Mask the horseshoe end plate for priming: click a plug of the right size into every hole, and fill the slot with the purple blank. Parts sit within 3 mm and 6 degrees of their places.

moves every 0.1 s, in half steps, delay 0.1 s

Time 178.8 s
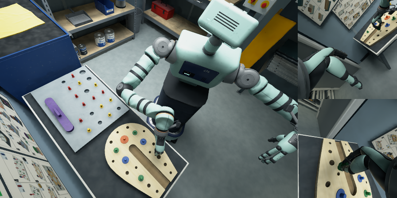C557 R534673286499600501490501401003t512531605i518549606m503546605e486652359 L627618278500600500571500571081t513510603i518411604m503410605e696620316

R513536490
R505528496497498500500
R500518500
R500508503499500498500
hold
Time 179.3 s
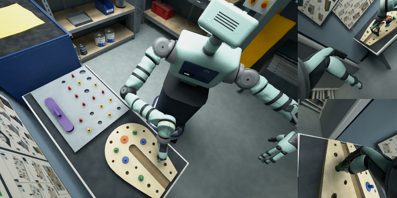C557 R538682281499600500493500400003t512531605i518549606m503546605e490656358 L627618278500600500571500571081t513510603i518411604m503410605e696620316

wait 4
R497496502
hold
hold
R500496503
hold
hold
hold
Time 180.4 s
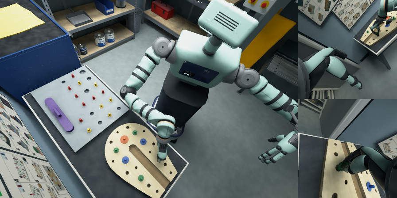C557 R538682281500600500493500400003t512531605i518549606m503546605e490656358 L627618278500600500571500571081t513510603i518411604m503410605e696620316

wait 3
R500498503
R501500502
R501502502
R500504503
R498508504
R497510502
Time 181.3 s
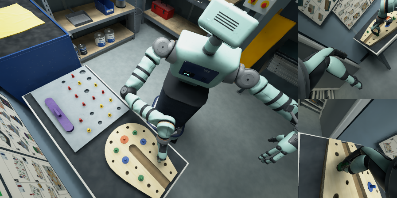C557 R538684282500600500493500400003t512531605i518549606m503546605e491657359 L627618278500600500571500571081t513510603i518411604m503410605e696620316

R497512502
R500512503
R500508503
R498504501
hold
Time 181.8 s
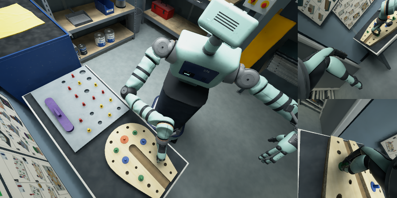C557 R538687281500600500493500400003t512531605i518549606m503546605e491658360 L627618278500600500571500571081t513510603i518411604m503410605e696620316

hold
hold
R500498503
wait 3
R497500502
R497504502t502507498i499495498m500499499
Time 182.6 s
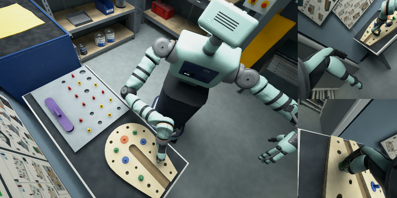C557 R538687282500600500493500400003t512531605i518549606m503545605e491658360 L627618278500600500571500571081t513510603i518411604m503410605e696620316

R497506502
R497506502t502508498i499494498
R497506502t502509497i499493498
hold
R498502501
R498498501
R497494502
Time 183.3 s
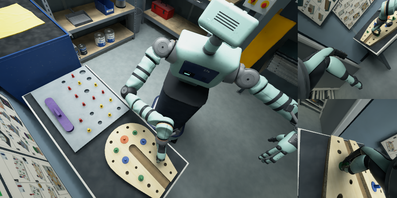C557 R538688282500600500493500400003t512531605i518549606m503545604e491659360 L627618278500600500571500571081t513510603i518411604m503410605e696621316

R497490502
hold
R498492501
hold
hold
hold
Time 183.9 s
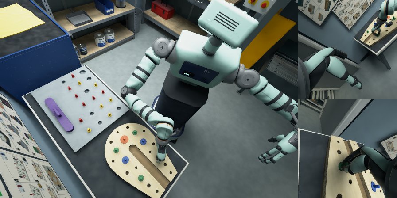C557 R538687281500600500493500400004t513531605i518549606m503546605e491658360 L627618278500600500571500571081t513510603i518411604m503410605e696620316

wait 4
Rt501508498i500494498
Rt500503499i500498499
Rt500499500i500501500m500501500
Rt500499500m500502500
Rt500499500i499502500m500503500
Rt500498500i500502500m500503500
Rt500495499i500505499m500505500
Rt500491499i500509499m500510500
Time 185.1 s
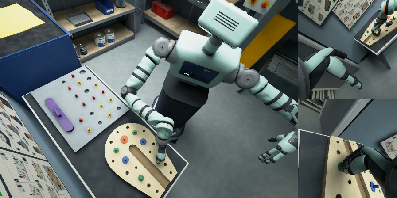C557 R537687281500600500493500400010t512528605i518552606m503549605e491658360 L627618278500600500571500571081t513510603i518411604m503410605e696620316

Rt500491500m500510501
Rt500494500
Ri500501500
hold
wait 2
R500488503
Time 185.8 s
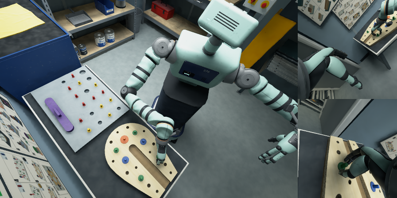C557 R537687281500600500493500400028t512519605i518559605m503559605e491658360 L627618278500600500571500571081t513510603i518411604m503410605e696620316

R500478503
R500468503
R495462504
R481458508500502500500
R464456513500504500500
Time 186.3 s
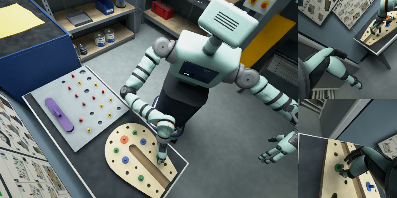C557 R537681282500600500493500400028t512519605i518559605m503559606e490656358 L627618278500600500571500571081t513510603i518411604m503410605e696620316

R440464521500508500500
R421474529500512500500
R414486532500512500500
R411494532500512500500
R409500531501514502500
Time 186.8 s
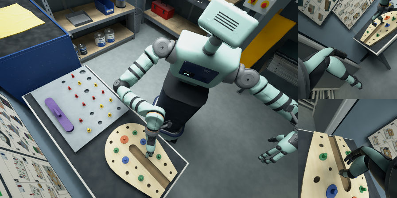C557 R520673287500600500485500401028t512519605i518559605m503559606e479652366 L627618278500600500571500571081t513510603i518411604m503410605e696620316

R407500527501514502500
R407500530500512500500
R406498533500512500500
R408496532500514500500
R408496529500514500500
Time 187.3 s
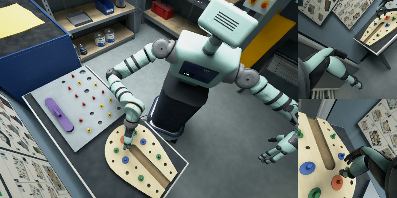C557 R494674295500600500473500404028t512519605i518559605m503559606e467649382 L627618278500600500571500571081t513510603i518411604m503410605e696621316

R408498529501514502500
R407498530501514502500
R408498532500512500500
R409498533500512500500
R410500535500514500500
